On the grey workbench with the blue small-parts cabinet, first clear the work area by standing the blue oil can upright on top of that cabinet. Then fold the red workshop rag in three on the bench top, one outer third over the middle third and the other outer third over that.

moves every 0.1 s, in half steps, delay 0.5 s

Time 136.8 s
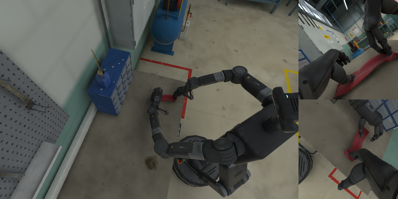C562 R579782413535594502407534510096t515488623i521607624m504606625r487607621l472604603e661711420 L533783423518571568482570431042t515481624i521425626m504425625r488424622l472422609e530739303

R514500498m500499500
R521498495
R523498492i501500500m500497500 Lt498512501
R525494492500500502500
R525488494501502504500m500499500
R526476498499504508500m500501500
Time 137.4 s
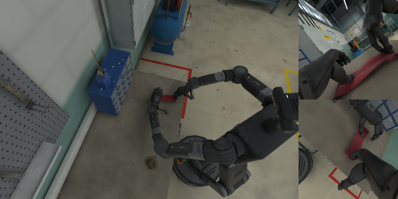C562 R580782413534594502407534510096t515488623i521605624m504608625r487607621l472604602e662711420 L533783423518571568483570431042t515481624i521425626m504425625r488424622l472422609e530739303

R523466503498506512500i499500500
R518458509499510518500 Lt497513500
R515454516497512521500
R513456516497512521500
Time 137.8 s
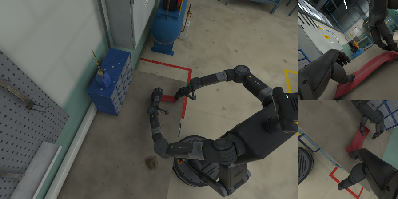C562 R584782411534594502406533511096t515488623i522606624m504605625r487607621l472604603e667711422 L533783423518571568483570431041t516481625i521425626m504425625r488424622l472422609e530739303

R512460514497510519500
R510468511498506514500
R505482505499504506500 Lt497513499
hold
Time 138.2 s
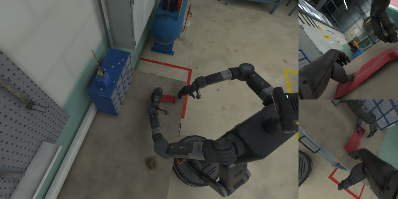C562 R587776412525597500404525515096t515488623i521606624m504606625r487607621l472604603e676708425 L533783423518571568482570431041t515481625i521425626m504425625r488424622l472422609e530739303

hold
hold
hold
Lt498512501
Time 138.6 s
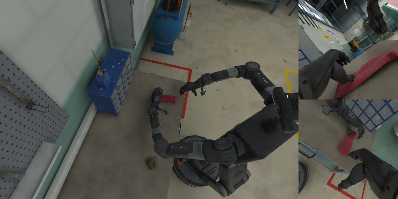C562 R589769415514599497403514520096t515488623i521606624m504606625r487607621l472604602e683707427 L533783423518571568482570431042t515481625i521425626m504425625r488424622l472422609e530739303

R493502491504500497500
R474510476511500494500 Lt498511501
R455518460519500489500
R446524450524500486500
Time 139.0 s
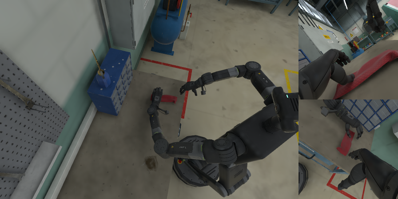C562 R588769415514599497403514521096t515488623i521606624m504606625r487607621l472604603e682707427 L533783423518571568482570431042t515482624i521425626m504425625r488424622l472422609e530739303

R448530453523500488500
R462538461519500491500
R478542475511500494500
R492542487
R501534496
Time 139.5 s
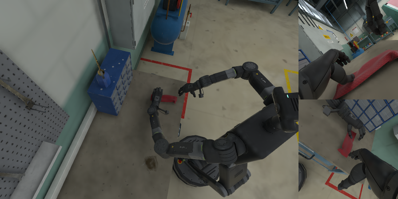C562 R583771410519598505404517522096t515488623i521606624m504606625r487607621l472604602e670707424 L533783423518572568482570431042t515482624i521425626m504425625r488424622l472422609e530739303

R504526499
R502516500
R502514500
R504510499
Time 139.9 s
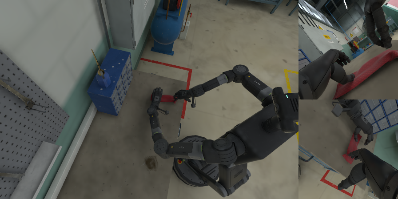C562 R576779404525596515405520524096t515488623i521606624m504606625r487607621l472604602e659710419 L533783423518571568483570431041t515481624i521425626m504425625r488424622l472422609e530739303

hold
R510502498
R514500500 Lt499511501
R518500499
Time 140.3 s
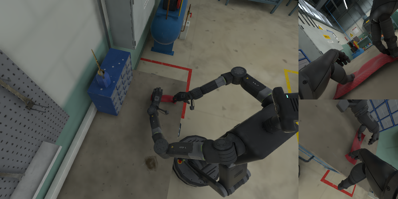C562 R576784404524596515405520524096t515488623i521606624m504606625r487607621l472604602e659713419 L533783423518572568482570431041t515481624i521425626m504425625r488424622l472422609e530739303

R520500501i501499500
R520500499
R520500499i501498501 Lt498512500
R516496500
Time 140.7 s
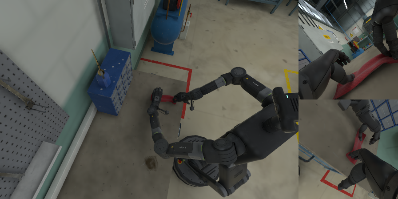C562 R577785403524596516405520524096t515488623i520607624m504607625r487607621l472604602e660713419 L533783423518571568482570431041t515481624i521425626m504425625r488424622l472422609e530739303

R512488500i501497501
R511476504496500501500i500496501
R514460512491500505500i500499500
R520450525485500508500i499501500
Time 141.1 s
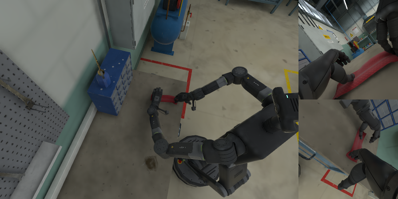C562 R580785403524596516405520524096t515488623i521608623m504607625r487607621l472604602e663713420 L533783423518572568482570431041t515481625i521425626m504425625r488424622l472422609e530739303

R527444532481500511500
R527446532480500513500i500501500
R527452528480500513500
R520462523483500509500
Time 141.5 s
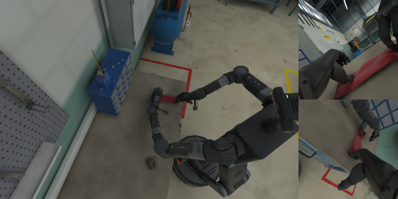C562 R582782404524596514405520524096t515488623i522604625m504607625r487607621l472604602e666711422 L533783423518571568482570431041t515481624i521425626m504425625r488424622l472422609e530739303

R510478513
hold
R500500498500500500500
hold
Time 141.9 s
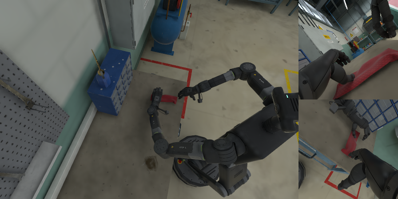C562 R586772409516599503404515522096t515488623i521606624m504607625r487607621l472604602e678707426 L533783423518572568482570431042t515481624i521425626m504425625r488424622l472422609e530739303

R504496501 L502506498t499515500i500497500m500497500r500496500l500497500
R512482510 L502496498t499522499i500491500m500491500r500491500l500493500
R517466520 L502486498t499529498i500487500m500487500r500487500l501490500
R522456525 L501476496t499529497r500490500
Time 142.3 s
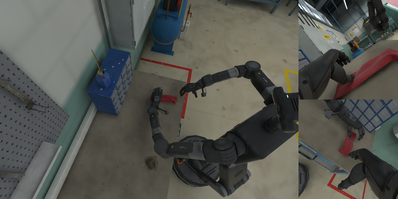C562 R588769411514599497403514521096t515488623i521606624m504607625r487607621l472604602e681706427 L533783423518572568482570431042t515481624i521425626m504425625r488424622l472422609e530739303

R524450527 L503472495t499524496
R526450526 L500466490
R524450527 L501456482t501506498l500499500
R524450527 L496442462500502500500t501492502
